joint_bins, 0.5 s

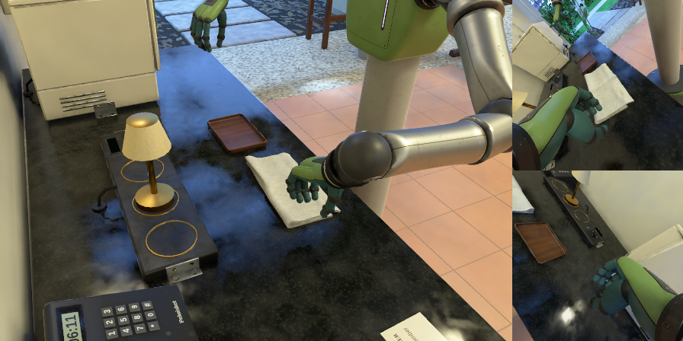R joints 68 70 -68 127 64 -64 34, 472 -230 167, 0 -1 -100, 91 42 0, 31, tips 15 24 124, 21 69 125, 4 70 125, -12 69 121, -28 72 109. L joints 36 54 -22 73 99 -98 -86, 498 412 75, 0 -8 -100, 2 100 -8, 30, tips 15 -24 124, 21 -70 125, 4 -70 125, -12 -70 122, -27 -72 109. Camera 869 924 600, -34 -73 -59, -91 42 1

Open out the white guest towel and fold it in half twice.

128 134 130 125 138 132 117 83 128 128 128 128 128 128 128 128 128 128 128 128 128 128 128 132 126 126 125 126 124 122 80 128 128 128 128 128 128 128 128 128 128 128 128 128 128 128
